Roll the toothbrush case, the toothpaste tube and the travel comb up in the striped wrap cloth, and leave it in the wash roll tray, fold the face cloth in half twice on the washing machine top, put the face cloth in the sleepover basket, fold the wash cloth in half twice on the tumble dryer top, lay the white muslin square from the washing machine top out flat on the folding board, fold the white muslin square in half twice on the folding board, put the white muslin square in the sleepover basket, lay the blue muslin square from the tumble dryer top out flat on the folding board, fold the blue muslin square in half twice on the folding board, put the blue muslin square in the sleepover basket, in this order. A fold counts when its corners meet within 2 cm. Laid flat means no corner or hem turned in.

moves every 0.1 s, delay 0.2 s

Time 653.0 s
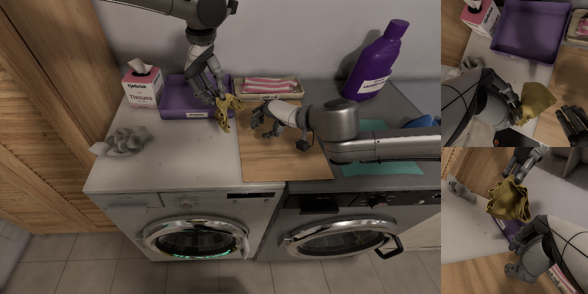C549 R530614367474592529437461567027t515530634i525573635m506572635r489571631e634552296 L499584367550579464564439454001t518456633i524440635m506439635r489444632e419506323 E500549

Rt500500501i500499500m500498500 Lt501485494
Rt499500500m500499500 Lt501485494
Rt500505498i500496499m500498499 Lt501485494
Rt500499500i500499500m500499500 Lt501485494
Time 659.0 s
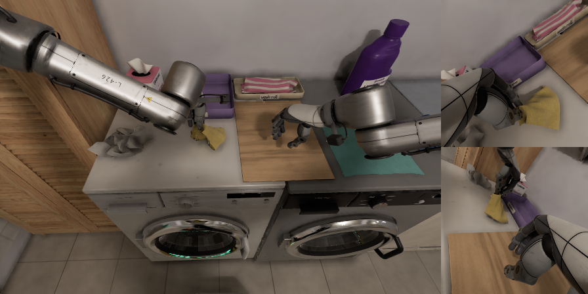C549 R546613355489599510429485569030t515528634i525573635m506574635r489574631e636527290 L483613371501600497507497400000t518456633i525440635m506440635r489445632e407522325 E500549

L491510490502500500500t501485494e494506499
L490508490502500500500t501485494
L489508490503500501500t501485494
L489508490t501485494
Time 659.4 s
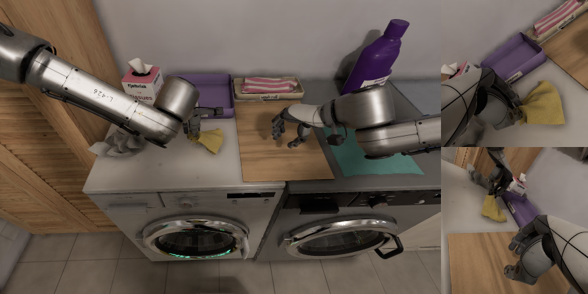C549 R546613355489599510429485569030t515528634i525573635m506574635r489574631e636527290 L479618368500600500507500400000t518456633i525440635m506440635r489445632e403525324 E500549

L490508490502500500500t501485494
L490508490502500500500t501485494
L490509491502500500500t501485494
L491507493502500500500t501485494
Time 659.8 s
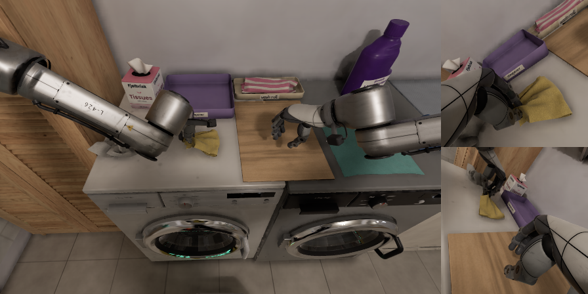C549 R546613355489599510429485569030t515528634i525573635m506574635r489574631e636527290 L475621364500600503507503400000t518456633i525440635m506440635r489445632e400529323 E500549

L495503495t501485494
Lt501485494
Lt501485494
Lt501485494
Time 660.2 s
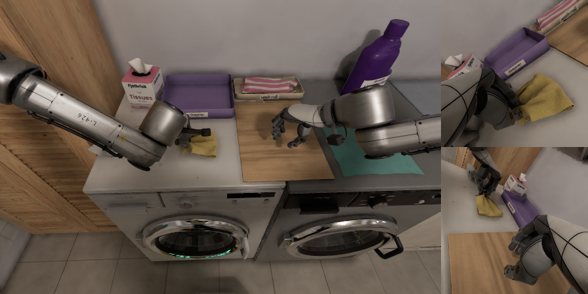C549 R546613355489599510429485569030t515528634i525573635m506574635r489574631e636527290 L472624362500600506507506400000t518456633i525440635m506440635r489445632e397532322 E500549

Lt501485494
Lt501485494
Lt501485494
L497500496t501485494
L494501493t501485494
L492501490t501485494
L492501490t501485494
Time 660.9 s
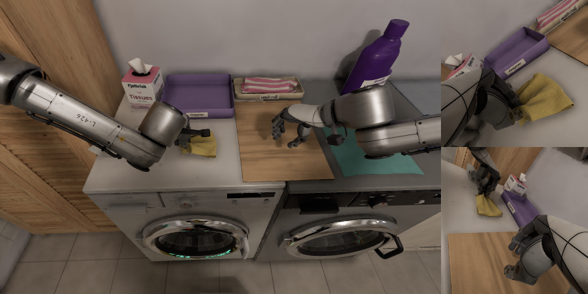C549 R546613355489599510429485569030t515528634i525573635m506574635r489574631e636527290 L471624361500600505507505400000t518456633i525440635m506440635r489445632e396532322 E500549

L493501490t501485494e494501497
L493502490t501485494e494501497
L493501489t501485494e495501497
L493501489t501485494e494501497
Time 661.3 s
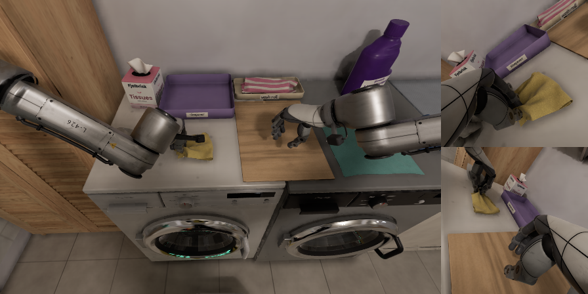C549 R546612355489599510429485569030t515528634i525573635m506574635r489574631e636527290 L469625357500600506507506400000t518456633i525440635m506440635r489445632e393533321 E500549

L494502490t501485494e496501498
L495503492t501485494
L496506496t501485494
L498508499t501485494
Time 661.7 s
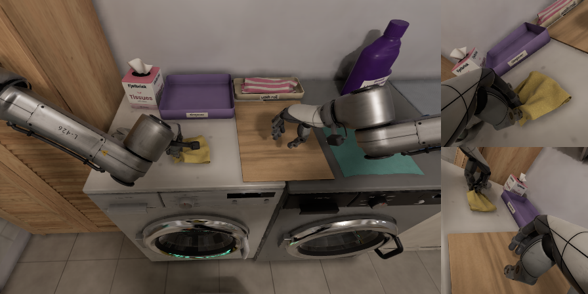C549 R546613355489599510429485569030t515528634i525573635m506574635r489574631e636527290 L466626353500600506507506400000t518456633i525440635m506440635r489445632e391533319 E500549

L499509502t501485494
L499510503t501485494
L499507502t501485494
Lt501485494
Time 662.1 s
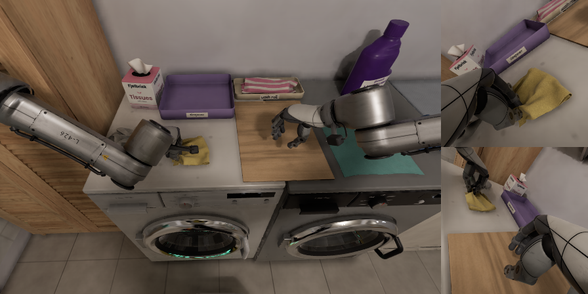C549 R546613355489599510429485569030t515528634i525573635m506574635r489574631e636527290 L465629354500600505507505400000t518456633i525440635m506440635r489445632e390536319 E500549

Lt501485494
Lt501485494
Lt501485494
L499500499t501489496i498508497m500504498r500498500
L499501499t500497499i499503499m500501499r500496500
L500500499t499507501i500496500m501495500r500492499
L500498499t499505502i500498501m501498500r500494500
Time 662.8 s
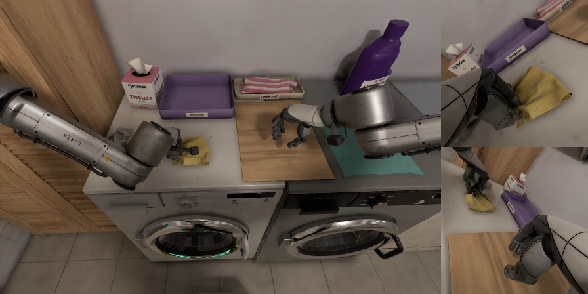C549 R546613355489599510429485569030t515528634i525573635m506574635r489574631e636527290 L465631354500600505507505400000t518456633i525440635m506440635r489444632e390537320 E500549

L500494499t498509502i500494501m500495500r500493500
L499490499t499504501i500498500m500499500r500497500
L500486499t499505500i500496500m500496500r500495500
L500484499t499506499i500494500m500494500r500493500e499488498
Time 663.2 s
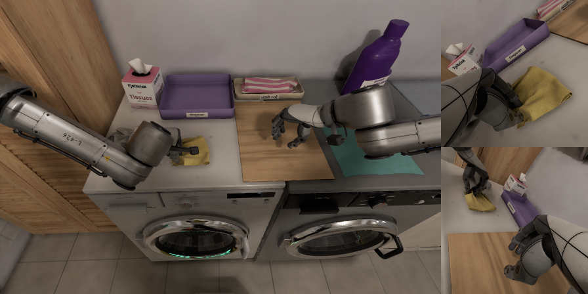C549 R546613355489599510429485569030t515528634i525573635m506574635r489574631e636527290 L465630354500600505507505400010t516462635i524436636m507436635r489436631e390537319 E500549

L500489499t499508499i500491500m500491500r500491500e500491499
Lt499507500i500492500m500492500r500492500e500496500
hold
hold
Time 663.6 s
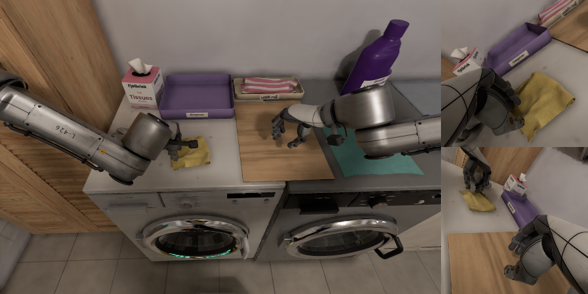C549 R546613355489599510429485569030t515528634i525573635m506574635r489574631e636527290 L465625354500600505507505400025t515470634i524429635m507429635r489428631e390533319 E500549

L494498499502507499500t500499500i500501500m500502500r500502500
L488497499503515499500t501496500i500502500m500502500r500501500
L485497499504518499500i500501500m499500500r500504500e472497479
L485497499504518499500t501492498i500503499m500501499r500505500
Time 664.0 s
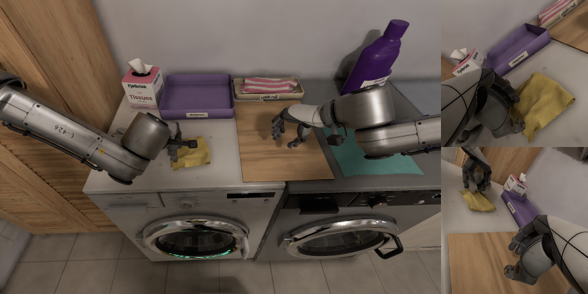C549 R546613355489599510429485569030t515528634i525573635m506574635r489574631e636527290 L465625354500600506504506400033t515474635i525425636m507425635r488424631e388533317 E500549

L485497499503519499500t500498500i500502500m500501500r500501500
L486497498503519499500t500498500i500505500m500504500r500502500
L486498498504518498500t500499501m500504501r500503500
L487499499504518498500t500497500i500505500m500505500r500505500
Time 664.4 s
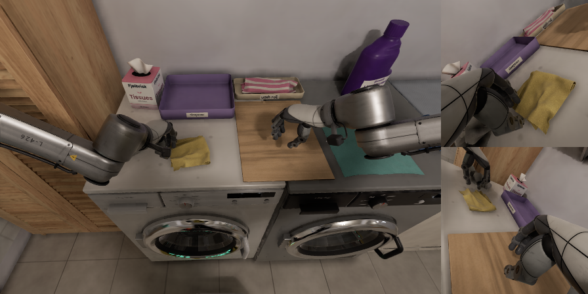C549 R546613355489599510429485569030t515528634i525573635m506574635r489574631e636527290 L459623355503599511478511403024t516467634i525428635m506426635r489429631e377532308 E500549

L488501500503518498500t501497500i500504500m500505500r500505500
L490503500503518497500t500497499i500502499m500501499r500505500
L490505500503518497500t501491497i500504498m500502499
L489505501503519497500t500499500i500502500m500503500
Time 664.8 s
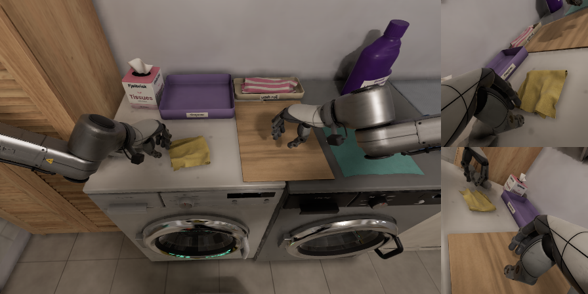C549 R547613355489599510429485569030t515528634i525573635m506574635r489574631e636527290 L454623355508599515453517413017t516466634i525433635m506432635r489433631e367533298 E500549

L490504501503519497500t500499501r500503500
L491504500503517497500i500501501m500504501
L493503499502511498500t500498500i500503500m500504500
Lt500496499m500501500
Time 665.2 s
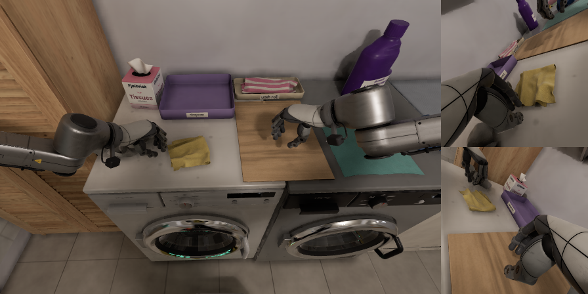C549 R547613355489599510429485569030t515528634i525573635m506574635r489574631e636527290 L451625356516597516433522429010t517462634i525436635m506435635r489437631e361538291 E500549

Lt500499500i501500500m500501500
Li500499500
Lt500494498i499504499m500503499
Lt500500501i500501500m500501500
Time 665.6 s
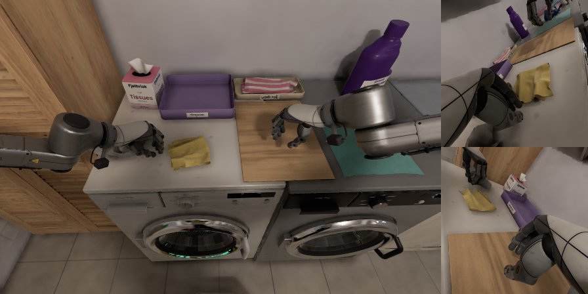C549 R547613355489599510429485569030t515528634i525573635m506574635r489574631e637527290 L449626356519597516427525437005t517459634i525438635m506438635r489439631e359542288 E500549

Lt500499500m500501500
L501499499t500495498i500502499m500502499
Lt500501500i500500501m500499500
Lm500499500
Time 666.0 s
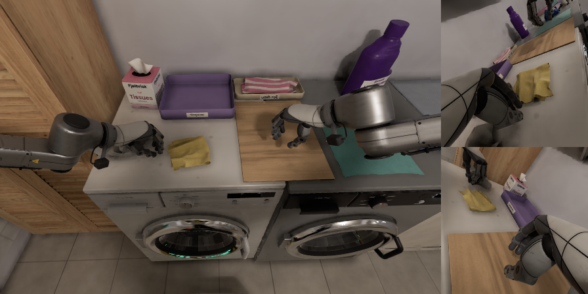C549 R547613355489599510429485569030t515528634i525573635m506574635r489574631e636527290 L449626356519597516427525437002t517458634i525439635m506440635r489439631e359542288 E500549

Li500499501
hold
L501499498499503501500t500502501i500498500m500498501r500499500
L501500496498508504500i500498500
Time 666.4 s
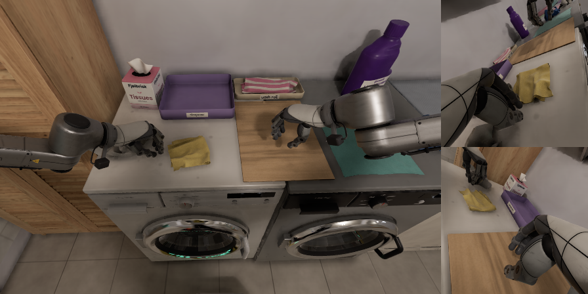C549 R547613355489599510429485569030t515528634i525573635m506574635r489574631e636527290 L450626356519597516427525437003t517459634i525440636m506439635r489439631e359542288 E500549

L501501495497512507500t499503500i500497500m500497500r500497500
L501501494496514508500
L501500494496514508500t500502500i500498500r500498500
L501500494496513508500t500502500i500498500m500498500r500498500
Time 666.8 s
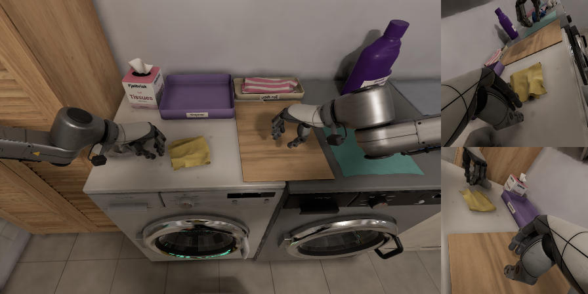C549 R547613355489599510429485569030t515528634i525573635m506574635r489574631e637527290 L450627354514598510418518446008t517462635i525437636m506437635r489437631e361537291 E500549

L501501494496513508500t500503500i500497500m500497500r500497500
L501501494496514508500e518486518
L501501494496514508500t500502500i500498500m500498500r500498500e519488518
L501502494496513508500t500503500i500498500m500498500r500498500
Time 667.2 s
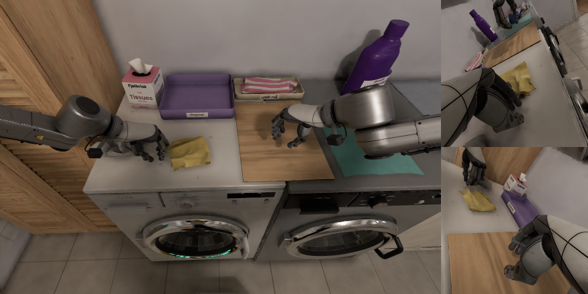C549 R547613355489599510429485569030t515528634i525573635m506574635r489574631e636527290 L450628351504600503407505463014t516464634i525434636m506434635r488433631e368528298 E500549

L504503496497510506500i500498500
L507507498
L507508500
L504504500
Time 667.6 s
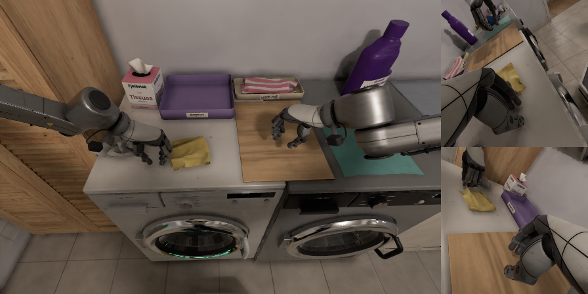C549 R546613355489599510429485569030t515528634i525573635m506574635r489574631e636527290 L450630349495600499402495479019t516467634i525432636m506432635r488431631e375523305 E500549

hold
L500499499
hold
L501499499
L503499500
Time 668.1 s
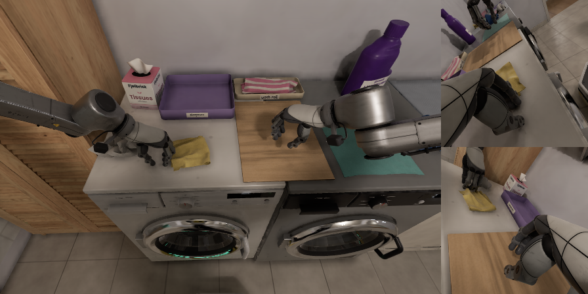C549 R546613355489599510429485569030t515528634i525573635m506574635r489574631e636527290 L452632350495600499402495479020t516468634i525431636m506432635r488431631e377524307 E500549

L504499500
L504499500
L504500500
L504499500
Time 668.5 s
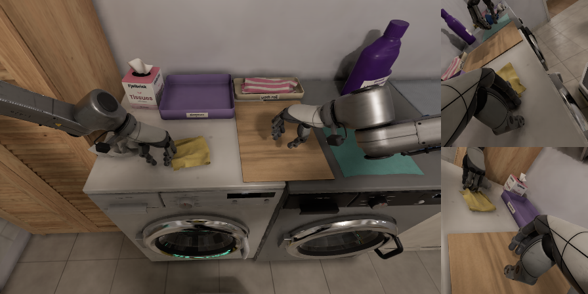C549 R547613355489599510429485569030t515528634i525573635m506574635r489574631e636527290 L453631350495600499402495478020t516468634i525431636m506432635r488431631e378524307 E500549

L504499500
L504499500
L504499500
L504499500
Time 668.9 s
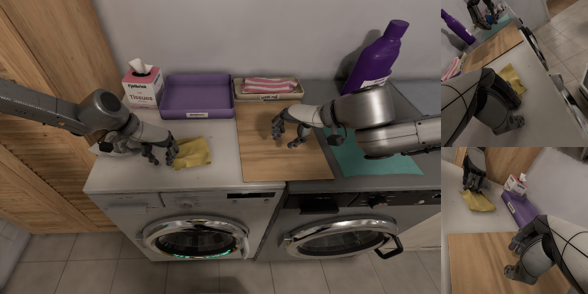C549 R546613355489599510429485569030t515528634i525573635m506574635r489574631e636527290 L455632350495600498402495479020t516468634i525431636m506432635r488431631e379524308 E500549

L504499499
L504499499
L503500500
hold
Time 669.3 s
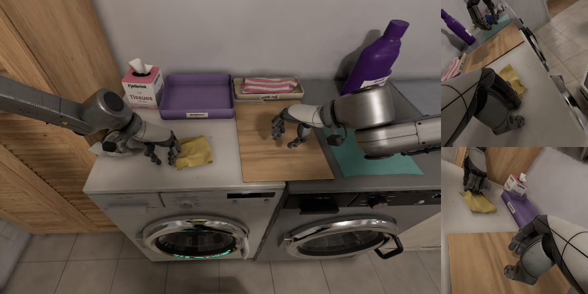C549 R546613355489599510429485569030t515528634i525573635m506574635r489574631e636527290 L457631351495600499402495479020t516468634i525431636m506432635r488431631e380524310 E500549

L500499499
hold
hold
L494493499501494499500t500501500i500498500m500498500r500498500
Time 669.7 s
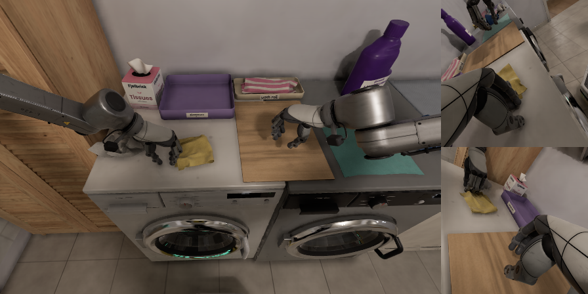C549 R546613355489599510429485569030t515528634i525573635m506574635r489574631e636527290 L457632351495600499402495479020t516468634i525431636m506432635r488431631e381524310 E500549

L490487499501487498500i500499500
L491487499501484498500t500502500i500498500m500497500r500497500
L495491500501484499500m500499500r500499500
L498493502501484499500t500503500i500497500m500498500r500498500
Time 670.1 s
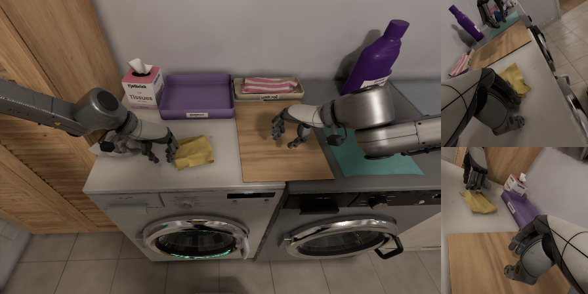C549 R546613355489599510429485569030t515528634i525573635m506574635r489574631e636527290 L455628351497600499406497467022t515468634i525430636m506430635r488429631e378522307 E500549

L499493502500483499500t500501500i500499500m500499500r500499500
L499494501500483500500t500502500i500498500m500498500r500498500
L499493500501484500500
L498493500501484500500t500503500i500497500m500497500r500498500
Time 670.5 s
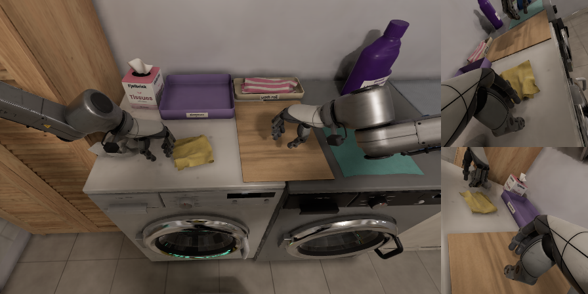C549 R546613355489599510429485569030t515528634i525573635m506574635r489574631e636527290 L454626352499600499417498445027t515471634i525428636m506428635r488427631e378517305 E500549

L498493501501484500500t500501500i500499500m500499500r500499500
L499493501501484500500t500503500i500498500m500498500r500497500
L500494501501484500500t500501500r500499500
L500495501500484500500t500503500i500498500m500498500r500498500e508494504
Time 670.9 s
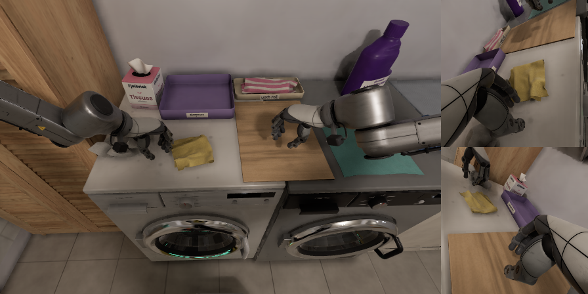C549 R546613355489599510429485569030t515528634i525573635m506574635r489574631e636527290 L453623353499600500432499427031t515473634i525426636m506426635r488425631e382511305 E500549

L500497501500484500500t500501500e508498505
L500498501501484500500t500502500i500498500m500498500r500498500e506501505
L501499501501484500500i500499500m500499500e505504506
L501500500500484500500t500502500i500498500m500498500r500498500e505506507
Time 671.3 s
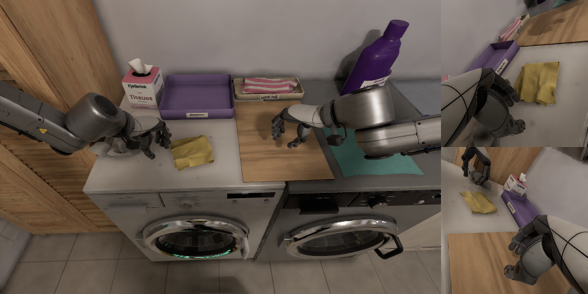C549 R546613355489599510429485569030t515528634i525573635m506574635r489574631e636527290 L453621354500600499452500412035t514475634i525424636m506424635r488423631e385507306 E500549

L501500501500484501500i500499500m500499500e504508507
L501499501500484501500t500502500i500498500m500498500r500498500e503510507
L502499500500484500500i500499500m500499500r500499500e503511507
L502499501501484500500t500502500i500498500m500498500r500498500e503512508
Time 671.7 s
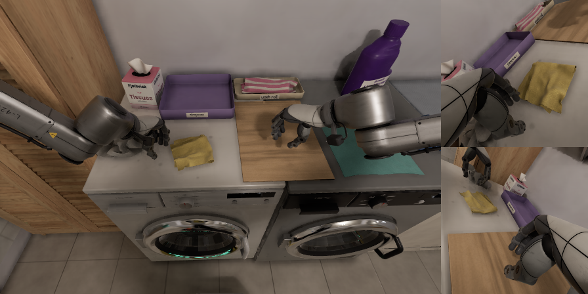C549 R546613355489599510429485569030t515528634i525573635m506574635r489574631e636527290 L453621355500600499474499403039t514477634i525422636m506422635r488421631e386509308 E500549

L501500501501484501500i500499500m500499500r500499500e503514509
L501499501501484501500t500502500i500498500m500498500r500498500e504514509
L501499501500485500500e504513508
L501499500500490500500
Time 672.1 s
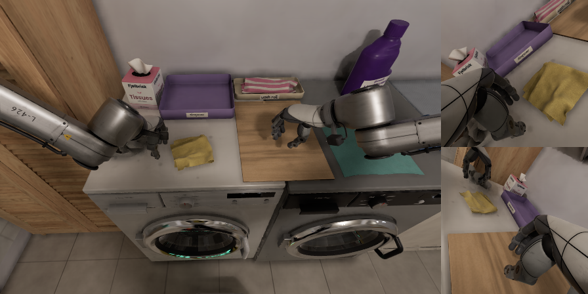C549 R546613355489599510429485569030t515528634i525573635m506574635r489574631e636527290 L454621355500600500498500400042t514478634i525420636m507420635r488419631e386514311 E500549

hold
hold
hold
L508504497502505500500t500497500i500503500m500503500r500503500e497515503
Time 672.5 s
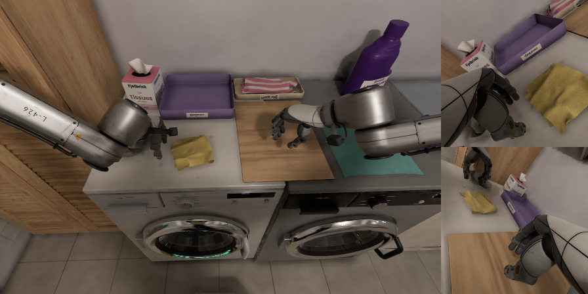C549 R546613355489599510429485569030t515528634i525573635m506574635r489574631e636527290 L454621356500600500510500400045t514479634i525419636m507419635r488418631e387517313 E500549

L516509494505509500500t500495500m500501500r500506500e496527506
L519511493506511500500t500498500i500502500m500501500r500501500e500528508
L518511493505510499500t500497500i500504500m500503500r500502500e504522508
L514515495504508499500t501497500i500505500m500505500r500503500e505520508
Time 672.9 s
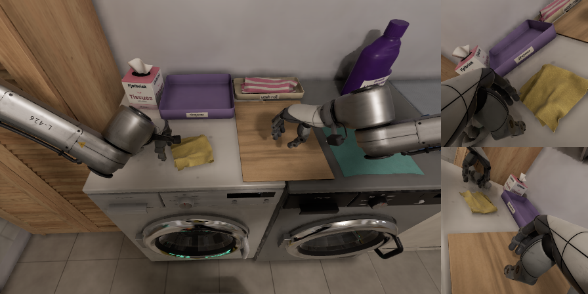C549 R546613355489599510429485569030t515528634i525573635m506574635r489574631e636527290 L459624355500600504501504400039t514476634i525421636m507420635r488422631e387522314 E500549

L509516497503505499500i500504500m500505500
L504511498t500495499i500503499m500501500
Lt500499500i500500499m500501500
Li500499500
